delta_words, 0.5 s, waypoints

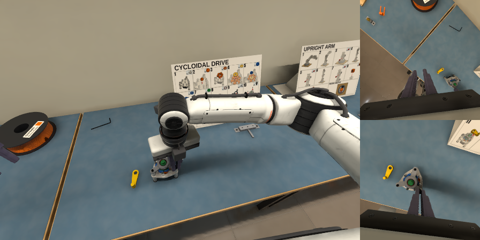R -15 481 226, 0 100 0, 94 0 35, 7. L -346 271 132, 0 100 0, 45 0 89, 21. Base. Head -9 48. Camera 576, 0 74 67, 100 0 0

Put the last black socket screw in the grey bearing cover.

R left 3 down 1 cw 64 close 2 L right 0 B500500500 E499500
